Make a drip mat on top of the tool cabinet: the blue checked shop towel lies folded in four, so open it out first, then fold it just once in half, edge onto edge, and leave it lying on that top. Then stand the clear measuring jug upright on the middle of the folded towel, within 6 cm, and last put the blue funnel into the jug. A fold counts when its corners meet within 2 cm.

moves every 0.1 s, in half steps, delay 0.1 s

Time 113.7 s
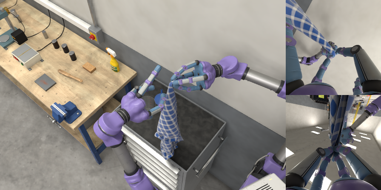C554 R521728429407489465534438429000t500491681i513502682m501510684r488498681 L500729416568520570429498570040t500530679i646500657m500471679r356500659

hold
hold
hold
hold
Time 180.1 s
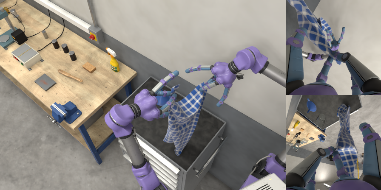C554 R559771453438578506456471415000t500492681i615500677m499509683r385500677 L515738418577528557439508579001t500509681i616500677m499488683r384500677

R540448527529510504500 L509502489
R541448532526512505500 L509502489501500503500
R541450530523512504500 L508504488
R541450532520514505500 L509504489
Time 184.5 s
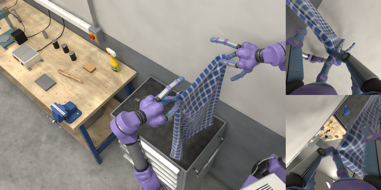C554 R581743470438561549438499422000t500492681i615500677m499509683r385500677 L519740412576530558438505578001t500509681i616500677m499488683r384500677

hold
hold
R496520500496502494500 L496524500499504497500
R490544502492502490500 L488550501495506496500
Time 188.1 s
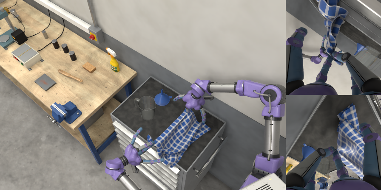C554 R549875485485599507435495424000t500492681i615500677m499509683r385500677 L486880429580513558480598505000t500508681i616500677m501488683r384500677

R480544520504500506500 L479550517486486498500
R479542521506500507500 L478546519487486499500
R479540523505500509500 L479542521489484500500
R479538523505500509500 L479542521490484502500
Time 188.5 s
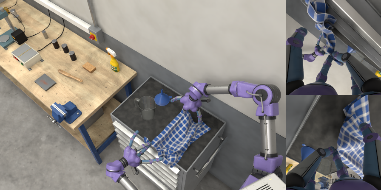C554 R545885490480598509435494424000t500492681i615500677m499509683r385500677 L481891433574517564482598494000t500508681i616500677m501488683r384500677

R479538523507500510500 L479542523490484502500
R479536523507502508500 L478542521490484502500
R481534522507502508500 L480538520490486502500
R483530519506500507500 L484532517492488503500
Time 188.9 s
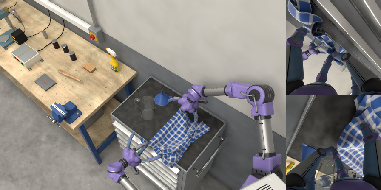C554 R540892494475596512435493424000t500492681i615500677m499509683r385500677 L477898437568522570483597486000t500508681i616500677m502488683r384500677

R491518511 L489518510
hold
R500498500502500501500 L498500499500498500500
hold
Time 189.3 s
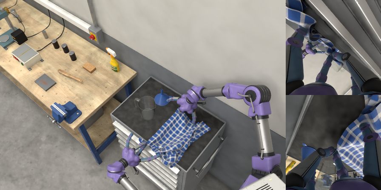C554 R538896497472595515436493424000t500492681i615500677m499509683r385500677 L475903439564525573482597482000t500508681i616500677m502488683r384500677

L502500501
hold
L500500500
hold
Lt500484490m498526484
Lt500493494i508500496m498516489r492500496
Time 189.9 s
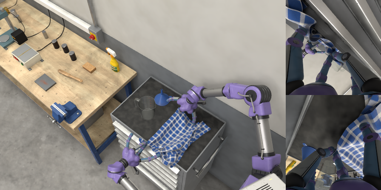C554 R538896497472595515436493424000t500492681i615500677m499509683r385500677 L475903439564525573483597482000t500508681i616500677m502488683r384500677

Lt500511500i517500491m498497495r481500489
Lt500514497i522500487m498480499r477500486
Lt500521499i520500487m499480497r481500487
Lt500515499i515500488r486500490
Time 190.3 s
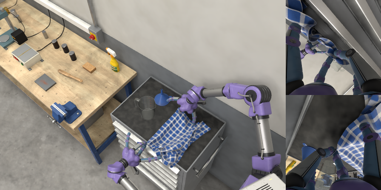C554 R538896497472595515436493424000t500492681i615500677m499509683r385500677 L475903439564525573483597482019t500519678i634500667m500481680r365500666

Lt500508501m500494499r491500493
Lr495500496
Li505500496
Li505500496
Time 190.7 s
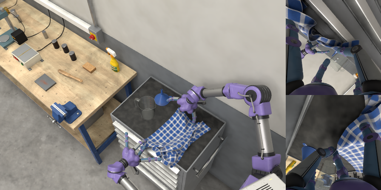C554 R538896497472595515436493424000t500492681i615500677m499509683r385500677 L475903439564525573483597482041t500530679i641500662m500470679r354500657

hold
Li503500497
hold
hold
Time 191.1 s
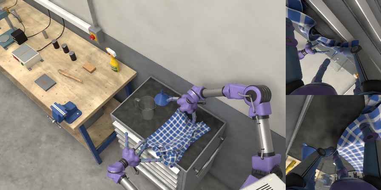C554 R538896497472595515436493424000t500492681i615500677m499509683r385500677 L475903439564525573483597482041t500530679i645500658m500470679r354500657

L496500494
L492498490
R502500501 L488498483501500498500
R505502504 L486498483
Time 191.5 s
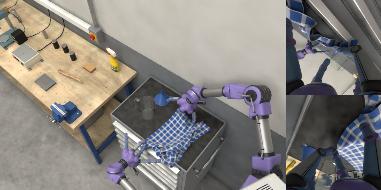C554 R538896497472595515436493424000t500492681i615500677m499509683r385500677 L473903438564525573483597482041t500530679i646500658m500470679r354500657

R507502510 L484500482501502498500
R509502513501502498500 L484498482501502498500
R510504516 L484500482
R511504514501502498500 L487502481501500498500
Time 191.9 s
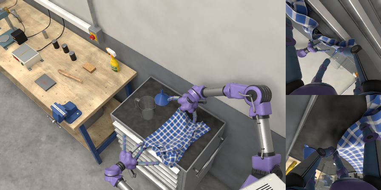C554 R540896499473595516435494424000t500492681i615500677m499509683r385500677 L470902434564524573484597482041t500530679i646500658m500470679r354500657

R511504514 L488506483
R511502514503500497500 L487508485
R512504517 L489510486
R510504516501502498500 L490510489
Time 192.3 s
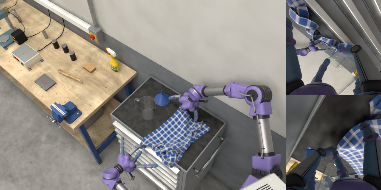C554 R542897502474595517435496424000t500492681i615500677m499509683r385500677 L468904430564523573485597483041t500530679i646500658m500470679r354500657

R511504514501502498500 L490512489499498502500
R511502514 L490510489
R511502514503500497500 L492512490
R509504513 L493508492
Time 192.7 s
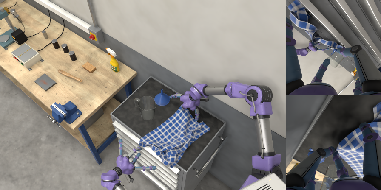C554 R545897505475595518434497425000t500492681i615500677m499509683r385500677 L465906428564524573484597482041t500530679i646500658m500470679r354500657

R505502509
L499500497
hold
hold
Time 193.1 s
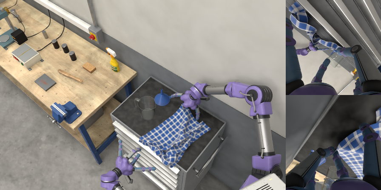C554 R546898507476595519434498425000t500492681i615500677m499509683r385500677 L465907427564524573484597482041t500530679i646500658m500470679r354500657

hold
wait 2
R503500503501504498500 L497498507496498505500
R506498507500506496500 L492494514490496507500
R506496511501506492500 L486492520486496511500
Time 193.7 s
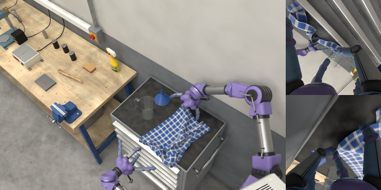C554 R546898507477595519433499426000t500492681i615500677m499509683r385500677 L464907428563526573483596480041t500530679i646500658m500470679r354500657

R507496514504508491500 L485492524485496513500
R507496514504508491500 L487490525485494513500
R508496512504508491500 L487490523485494513500
R506498511503506493500 L490494517487494509500
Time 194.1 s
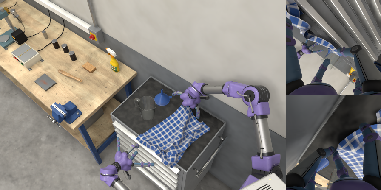C554 R548897510484596522429504430000t500492681i615500677m499509683r385500677 L461905433557539572476592469041t500530679i646500658m500470679r354500657

R503498508502504495500 L492496512490496507500
L496498505
hold
hold
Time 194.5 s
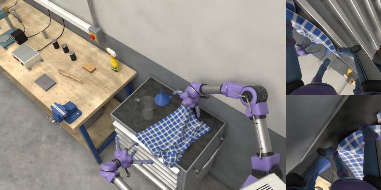C554 R549897511487596524428508431000t500492681i615500677m499509683r385500677 L460905435554545571473589464041t500530679i646500658m500470679r354500657

hold
hold
L500502511499494497500t500494500m500505500
L498506523496490494500t500498499m500502499
L497508531494486489500t500494498i497500503m500508497r502500502
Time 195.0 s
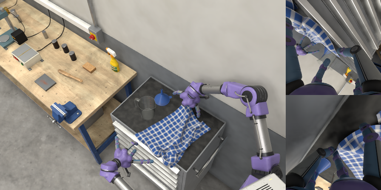C554 R549897511487596524428508431000t500492681i615500677m499509683r385500677 L459905436553545572475589463036t500527679i646500658m500472679r354500657

L494508537492482488500t500495500i500499500m500504500r501500500
L493512539492478488500t500497501i501500500m500502501
L494510541493478490500t500497501m500501502r499500499
L493512539495480491500t500497500m500503501
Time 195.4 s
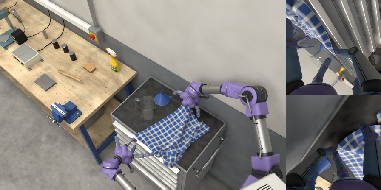C554 R549897511488596524428508431000t500492681i615500677m499509683r385500677 L458907444547544576488589456028t500523679i646500658m500476678r359500662

L494508537496480494500t500499500m500501500
L499508532495484496500t500494497i498500501m500508496r498500498
L503506528497488497500t500499500i500500499m500501500r497500497
L501502522498490499500t500496498i499500500m500507497r499500499
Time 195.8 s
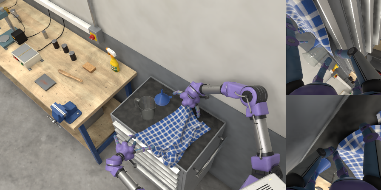C554 R549897511488596524428508431000t500492681i615500677m499509683r385500677 L457908451540545580498588452019t500519677i643500660m500480677r357500661

L503504517498492499500t500494497i499500501m500511495r502500501
L505500518t500490495i496500503m500515492r506500505
L508502517498496499500t500493497i494500504m500510495r508500506
L506500516498496499500t500507504i505500496m500490506r495500496
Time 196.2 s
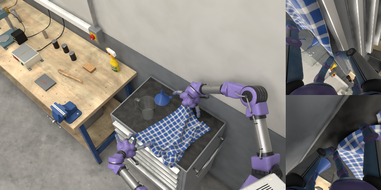C554 R549897511487596524428508431000t500492681i615500677m499509683r385500677 L458909455537545581501587451000t500511674i637500666m500492672r364500666

L507502514499494497500r494500495
L506498516499494497500r491500493
L509502515499494497500i505500496r493500494
L504498511i505500496
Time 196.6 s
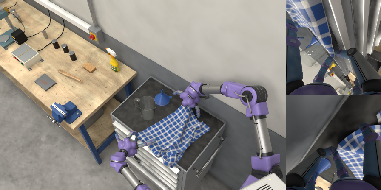C554 R549897511487596524428508431000t500492681i615500677m499509683r385500677 L460909458534545582505587450019t500519679i642500661m500481679r357500661

hold
Lr499500499
hold
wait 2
L503500499
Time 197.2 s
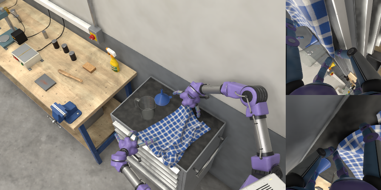C554 R549897511487596524428508431000t500492681i615500677m499509683r385500677 L460909459534545583505587450020t500520679i644500660m500480679r354500658

L507500494
L510502493
L508504493
L506506496
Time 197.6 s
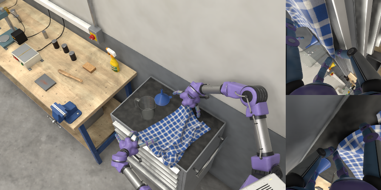C554 R549897511487596524428508431000t500492681i615500677m499509683r385500677 L461909458533545583505587450020t500520679i644500660m500480679r354500658

L503508499
L500506500
L498506499
hold
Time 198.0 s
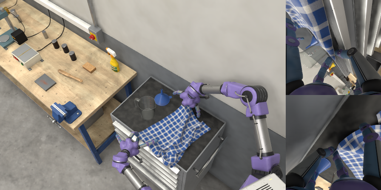C554 R549897511487596524428508431000t500492681i615500677m499509683r385500677 L462910458534545583505587450020t500520679i644500660m500480679r354500658

L500504500
hold
hold
Lm500502499
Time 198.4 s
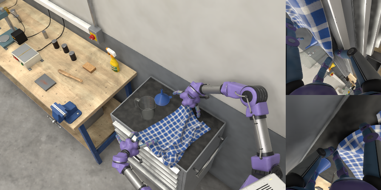C554 R549897511487596524428508431000t500492681i615500677m499509683r385500677 L462911458534545583505587451021t500520679i644500660m500479679r354500658

hold
Lm499502499
Lm499503499
hold
L501496503
L501490503
L502482501m499503498
L500476500m500500499
L500476500m500499500
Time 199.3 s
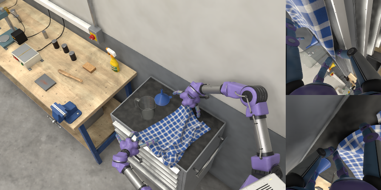C554 R549897511487596524428508431000t500492681i615500677m499509683r385500677 L462910458534545583505587450019t500520679i644500660m500481679r354500658

L500476500
L502478501
L501480503
L503486503
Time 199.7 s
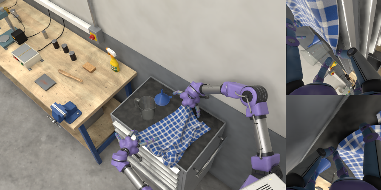C554 R549897511487596524428508431000t500492681i615500677m499509683r385500677 L462904458533545583505587450019t500520679i644500660m499481678r354500658

L503488503
L506492507
L506496507
hold
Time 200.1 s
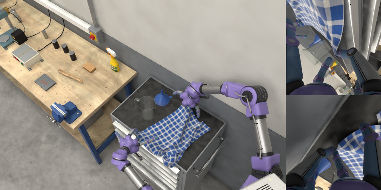C554 R549897511487596524428508431000t500492681i615500677m499509683r385500677 L463902459534545583505587450019t500520679i644500660m499481678r354500658

hold
hold
L503500503
L506502507t500495500m501504501
hold
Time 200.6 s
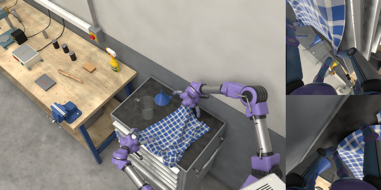C554 R549897511487596524428508431000t500492681i615500677m499509683r385500677 L463902460534545583505587450019t500520679i644500660m499481678r354500658

Lt500495500m500505500
Lt500495500m500506500
Lt500495500m500506500
Lt500495500m500506500
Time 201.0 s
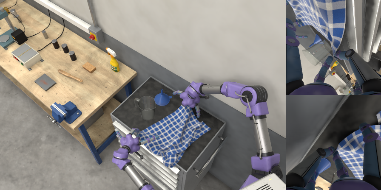C554 R549897511487596524428508431000t500492681i615500677m499509683r385500677 L464902460534545583505587450009t500514679i644500660m500486679r354500658

Lt500495500m500507499
Lt500495500m500507501
Lt500494500m500508501
Lt500492500m500508499
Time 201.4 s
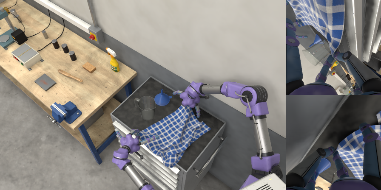C554 R549897511487596524428508431000t500492681i615500677m499509683r385500677 L464902460534545583505587450000t500509680i644500660m500490681r354500658

Lt500492496i501500499m500512495r501500501
Lt500487491i498500502m500521489r505500504
Lt500483488i493500505m500528485r507500506
Li491500507r508500506
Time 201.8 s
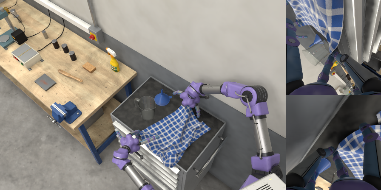C554 R549897511487596524428508431000t500492681i615500677m499509683r385500677 L464902460534545583505587450000t500509682i643500660m500492683r355500659

Li491500506r508500506
Li496500503r508500506
Li499500501r508500505
Lr508500505
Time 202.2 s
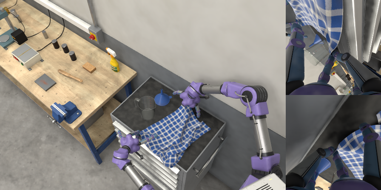C554 R549897511487596524428508431000t500492681i615500677m499509683r385500677 L464902460534545583505587450000t500509681i628500671m500494682r365500666

R497500497 L494500493r508500505
R495500496 L489502486r508500505
R494500493 L486504483i499500500r509500505
R494500493 L485504484
